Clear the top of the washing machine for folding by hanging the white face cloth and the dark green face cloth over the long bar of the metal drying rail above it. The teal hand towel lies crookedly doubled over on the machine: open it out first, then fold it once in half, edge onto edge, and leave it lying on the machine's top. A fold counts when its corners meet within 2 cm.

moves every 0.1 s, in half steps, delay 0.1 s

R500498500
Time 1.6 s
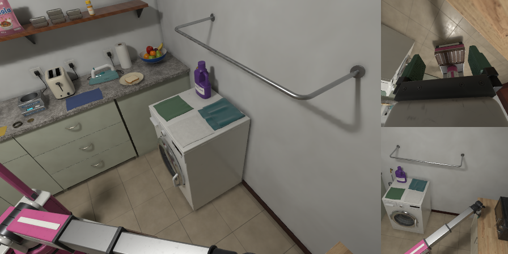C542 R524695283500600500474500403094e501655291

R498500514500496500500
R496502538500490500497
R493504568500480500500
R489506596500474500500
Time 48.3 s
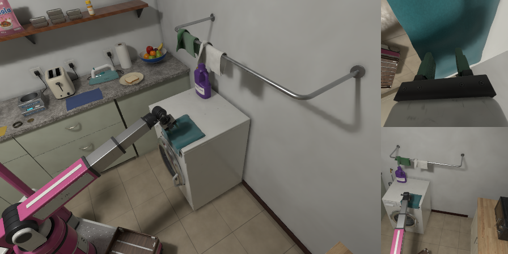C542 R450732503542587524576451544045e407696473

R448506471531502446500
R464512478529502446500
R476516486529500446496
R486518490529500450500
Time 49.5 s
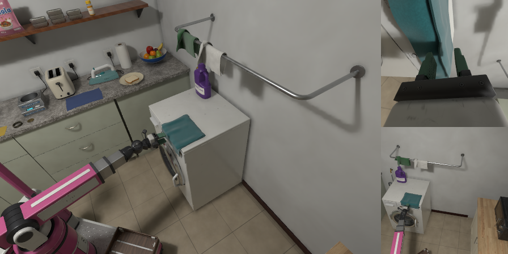C542 R437741496586511550510401506041e376735454

R498498498502500498500
hold
hold
hold
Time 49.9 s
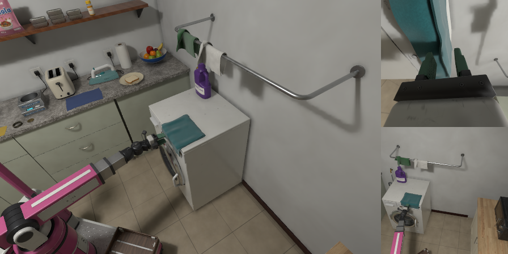C542 R436742496586509550508400504041e376736454

hold
hold
R502498496
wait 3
R512496504
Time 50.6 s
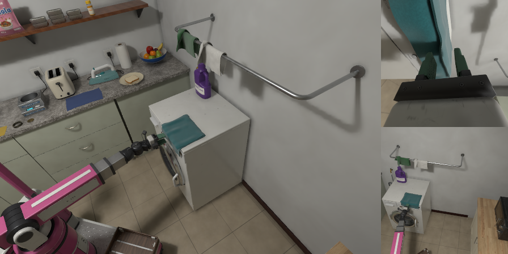C542 R437742496586509550508400504041e376736454

R522496510
R526496512
R526496512
R524496510
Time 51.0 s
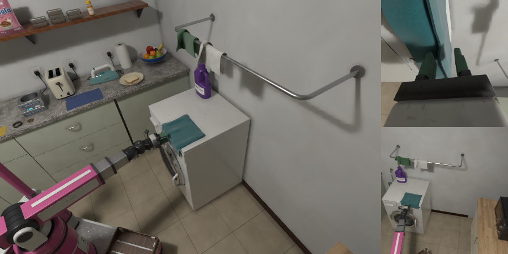C542 R441742499586509550508400504041e380736456

R522496508500500500487
R512498504
R504498500500500500475
R500498498
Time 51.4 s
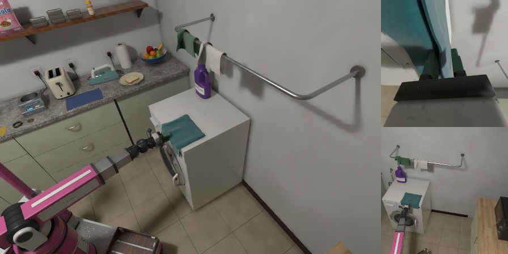C542 R444742501586509550508400504016e384736459

R500500498500500500491
hold
R500500498
hold
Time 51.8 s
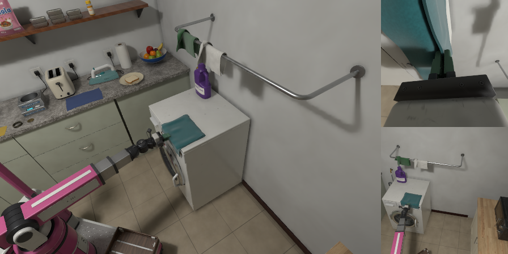C542 R444742501586509550508400504005e384736459

R502500498
hold
hold
hold
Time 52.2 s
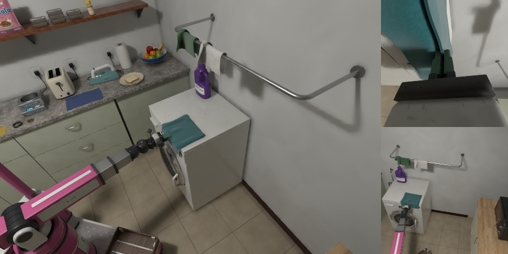C542 R444743501586509550508400505005e384737459

hold
hold
R500496498496500506500
R502496498492500514500
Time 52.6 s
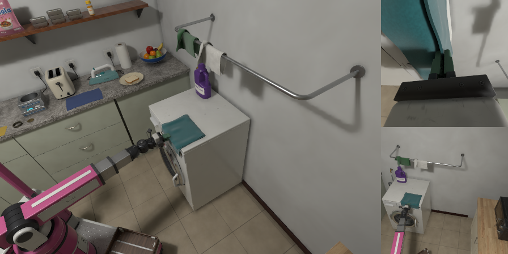C542 R444742501586511550509401506005e384736459

R502494500492500516500
R502494500492500518500
R504496500488500524500
R504494500484500530500
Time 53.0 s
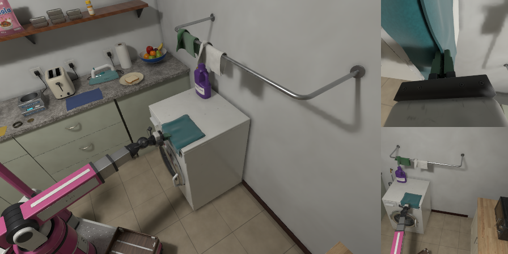C542 R445742501583527548524404513005e386729460

R502494500482500534500
R500494500480500534500
R500494500482498534500
R502492500482500534500
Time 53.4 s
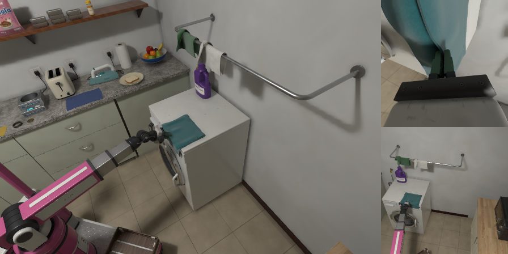C542 R445741501573553543546415527005e391717463

R502494500482500534500
R502494500482500534500
R502496500482500534500
R502496500482500534500
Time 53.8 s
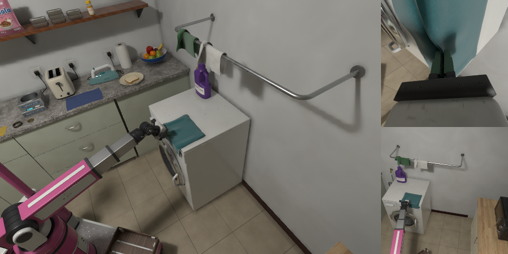C542 R446740501557575533565434538005e399707468

R502496498482500532500
R502496498482500532500
R502496500482500534500
R504496500482500534500
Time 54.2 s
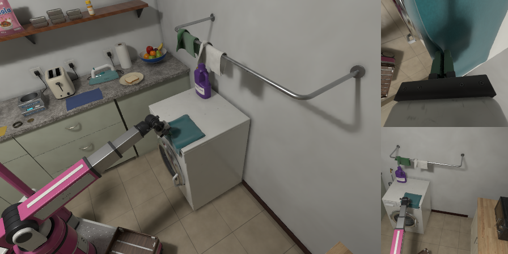C542 R446740502537590521578457545005e409700474

R504496498482500534500
R502496498482500534500
R502496498482500534500
R502494500482500534500
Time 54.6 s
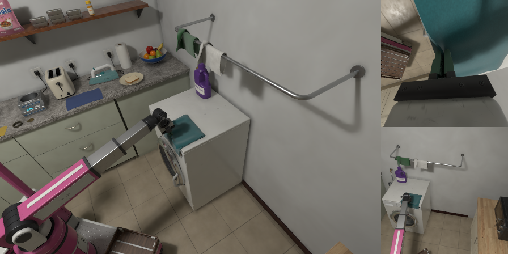C542 R446740502516598509585481549005e418697480

R506488502482500534500
R512484504482500532500
R518480508484500532500
R522478510484500530500
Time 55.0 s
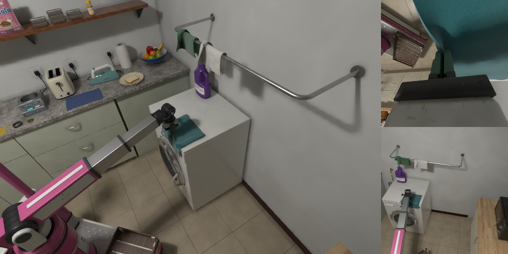C542 R448737503489599494586512550004e434693490

R526478512488500520500
R530478514494500510500
R534478516498500504500
R536482516500500502500
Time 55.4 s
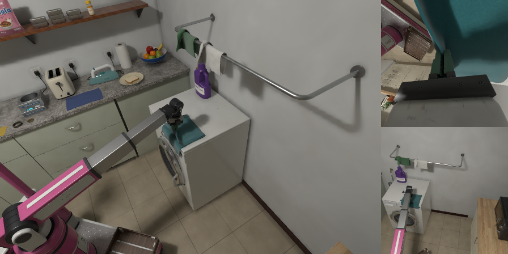C542 R454734506480597488584524549004e443691495

R538484518500500502500
R540486521
R544490525
R548494525
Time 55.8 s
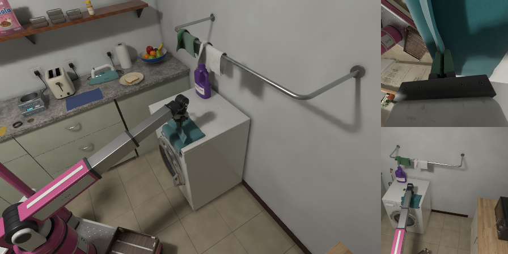C542 R463731512479597488584525549004e454688502

R546498523
R538498518
R522496510
hold
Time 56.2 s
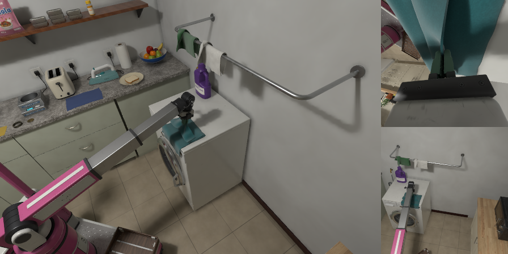C542 R471731516479597488584525549004e462688506

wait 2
R500498500
hold
R502498500
R518496508
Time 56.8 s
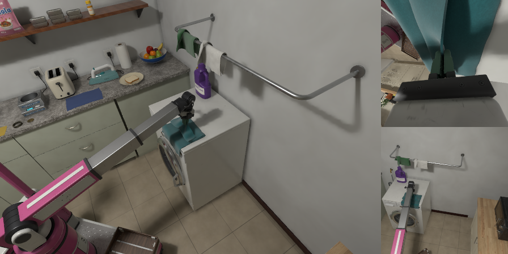C542 R471731516479597488584525549004e462688506

R538496518
R560494531
R572494539
R579494543
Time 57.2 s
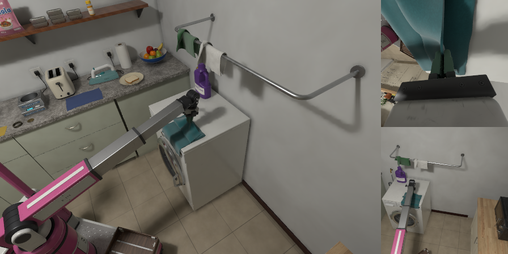C542 R483730523479597488584525549004e473687513

R579496543
R579498543
R581500543500500498500
R585502545502500496500
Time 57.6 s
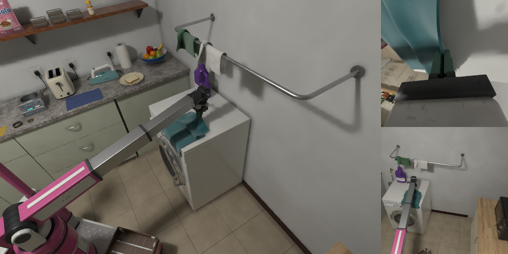C542 R500730533479597488584524549004e490687524

R585504547
R585506547502500498500
R581508545502500496500
R574508539504500492500
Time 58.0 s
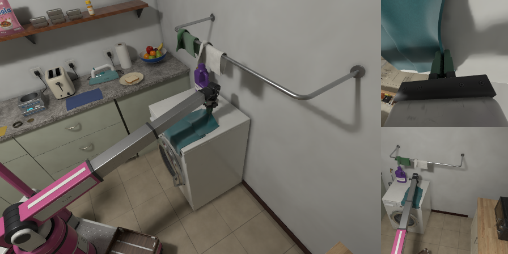C542 R516732543481597489584522549004e503688531

R564510533506500488500
R556512531508500486500
R554514531510500484500
R556514529510500482500
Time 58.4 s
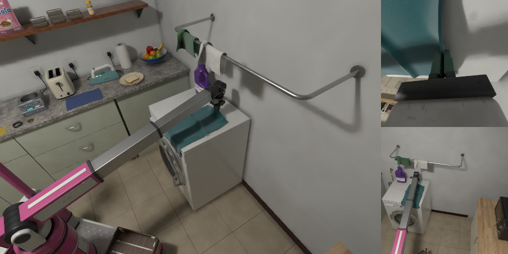C542 R529735551489599493586513550004e514690538

R554514527510500482500
R546510525508500486500
R536506518506500488500
R522502510
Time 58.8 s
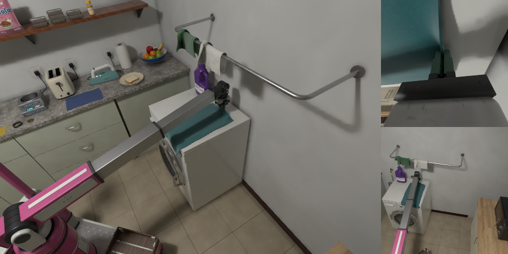C542 R541739557501600500586499550004e520693541

hold
hold
R498496498502500500500
hold
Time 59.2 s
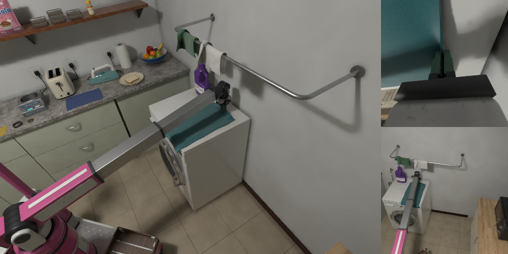C542 R542739558502600501586498550004e521693542

hold
hold
hold
hold
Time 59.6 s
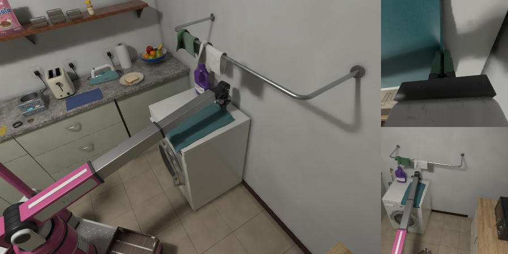C542 R542739557502600501586498550004e520693541

hold
hold
hold
hold
